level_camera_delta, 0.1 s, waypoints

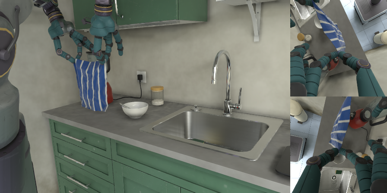R -221 84 1262, -13 92 37, 39 -29 87, 0, tips 0 -14 232, 37 125 232, 0 12 236, -37 124 232. L -425 84 1424, 35 93 -13, -87 27 -40, 0, tips 0 14 233, 37 -124 232, 0 -13 236, -37 -142 225. Camera 1332, -1 23 97, 100 4 0

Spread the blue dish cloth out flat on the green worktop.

R499500500t500525488i500500500m500462480r500501500 L500500499500500500500t500475488i500500500m500538480r500500500
